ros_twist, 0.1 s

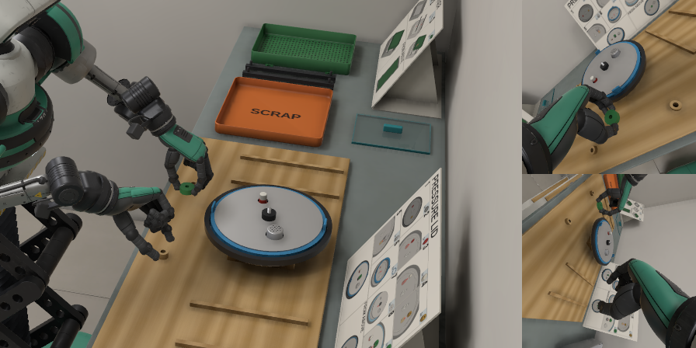R 460 -300 217, 63 -13 -76, 21 98 1, 24, tips 15 20 124, 15 74 126, 6 43 74, -10 40 66, -21 40 59. L 423 39 108, 0 -1 -100, -100 0 0, 23, tips 15 -27 124, 24 -65 125, 7 -65 125, -10 -42 56, -22 -42 51. Base. Camera 781 -1453 1149, -11 83 -55, 98 17 6

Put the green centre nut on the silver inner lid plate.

right_twist: {linear: {x: 0.000, y: 0.000, z: 0.000}, angular: {x: 0.00, y: 0.00, z: 0.00}}
right_gripper: {position: 0.024}
right_thumb: {thumb_x: 0.000, thumb_y: 0.000, thumb_z: 0.000}
right_index: {index_x: 0.000, index_y: 0.000, index_z: 0.000}
right_middle: {middle_x: 0.000, middle_y: 0.000, middle_z: 0.000}
right_ring: {ring_x: 0.000, ring_y: 0.000, ring_z: 0.000}
right_little: {little_x: 0.000, little_y: 0.000, little_z: 0.000}
left_twist: {linear: {x: 0.030, y: 0.004, z: 0.100}, angular: {x: -0.01, y: 0.00, z: 0.70}}
left_gripper: {position: 0.008}
left_thumb: {thumb_x: 0.000, thumb_y: 0.000, thumb_z: 0.000}
left_index: {index_x: 0.000, index_y: 0.000, index_z: 0.000}
left_middle: {middle_x: 0.000, middle_y: 0.000, middle_z: 0.000}
left_ring: {ring_x: 0.004, ring_y: -0.017, ring_z: -0.009}
left_little: {little_x: 0.000, little_y: 0.000, little_z: 0.000}
cmd_vel: {linear: {x: 0.000, y: 0.000}, angular: {z: 0.00}}
